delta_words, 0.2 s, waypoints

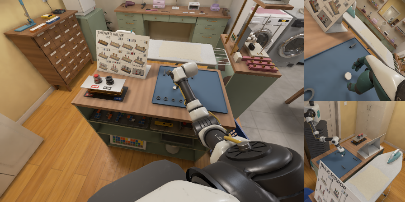R 168 584 628, 0 100 0, -9 0 100, 44, tips 15 18 125, 23 76 126, 6 76 125, -10 40 66, -21 39 60. Base. Head -25 50. Camera 643, 0 77 63, 100 0 0

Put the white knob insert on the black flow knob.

R down 6 tipaway 0 open 1t500500500i500500500m500500500r500500500l500500500 B500500500 E500500
